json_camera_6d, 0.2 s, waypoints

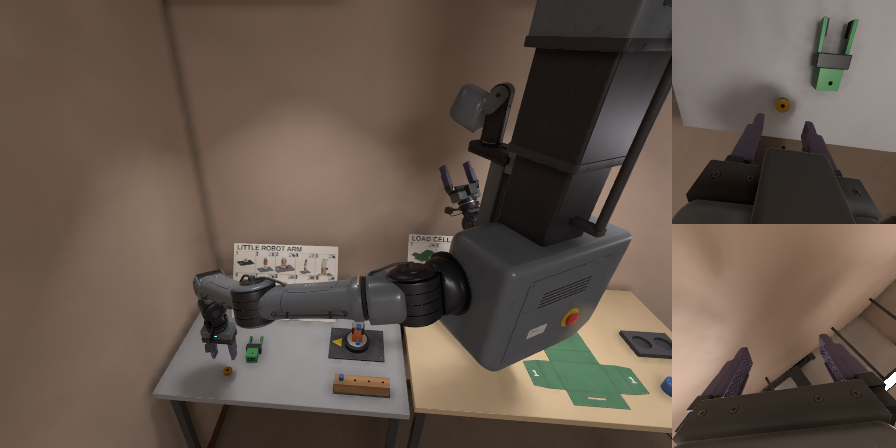R 418 -199 1187, -26 -95 18, -92 19 -35, 94. L -364 422 1103, 1 87 50, 99 5 -9, 54. Base. Camera 1017, 1 -87 -50
{"right": {"position": [0.418, -0.199, 1.187], "rotation": [-0.300, 0.254, 0.919, -0.917, 0.189, -0.352], "gripper": 0.094}, "left": {"position": [-0.364, 0.422, 1.103], "rotation": [0.102, -0.496, 0.862, 0.995, 0.045, -0.092], "gripper": 0.054}, "base": [0.000, 0.000, 0.000]}

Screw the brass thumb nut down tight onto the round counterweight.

{"right": {"position": [0.418, -0.198, 1.187], "rotation": [-0.294, 0.259, 0.920, -0.917, 0.194, -0.348], "gripper": 0.094}, "left": {"position": [-0.365, 0.446, 1.118], "rotation": [0.093, -0.497, 0.863, 0.996, 0.051, -0.078], "gripper": 0.054}, "base": [0.000, 0.000, -0.001]}
